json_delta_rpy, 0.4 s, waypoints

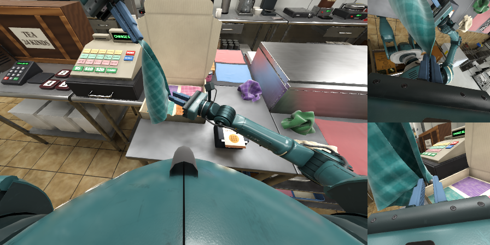R 485 40 177, 51 86 -1, 86 -51 0, 18. L 449 115 392, -40 -53 -75, 13 -84 52, 2. Base. Head 0 52. Camera 104 0 496, 62 0 -79, 0 -100 0

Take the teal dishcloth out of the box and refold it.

{"right": {"position": {"x": 9.9, "y": 15.8, "z": -0.1}}, "left": {"position": {"x": 0.1, "y": 0.0, "z": 0.0}, "rotation": {"roll": -0.1, "pitch": 0.0, "yaw": 0.0}, "grip": 0.00}, "base": {"forward": -0.2, "left": 0.0, "turn_left": 0.0}, "head": {"pan": -0.2, "tilt": -0.1}}
